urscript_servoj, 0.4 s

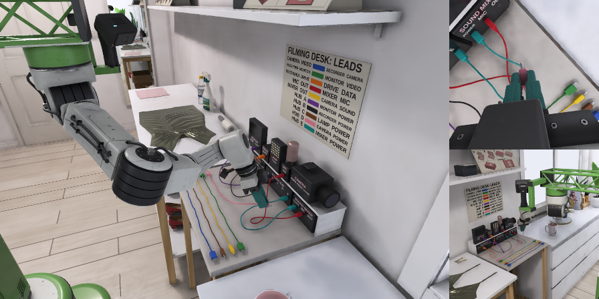R joints 72 83 -114 119 45 -73 92, 825 -200 919, 35 -23 -91, -55 -83 0, 11. Torso joints 461. Base. Camera 473 -799 1492, 30 82 -48, 94 -35 -1
servoj([1.2646, 1.4423, -1.9821, 2.0846, 0.7901, -1.2745, 1.6103])
rq_move(226)
set_torso([0.461])
set_base([0.000, 0.000, 0.0000])

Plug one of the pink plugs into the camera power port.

servoj([1.2323, 1.4877, -1.9660, 2.0188, 0.8670, -1.1260, 1.3713])
rq_move(255)
set_base([0.000, 0.000, -0.0001])
